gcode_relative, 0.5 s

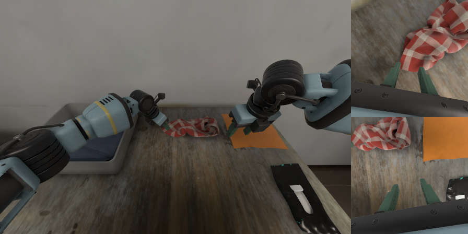R 526 -209 943, 25 4 -97, 16 -99 0, 50. L 699 56 808, 31 -33 -89, -73 -68 0, 41. Base. Head 0 40. Camera 216 0 1269, 76 0 -64, 0 -100 0

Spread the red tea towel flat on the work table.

T2 G91 G1 X3.8 Y-5.8 Z-22.1
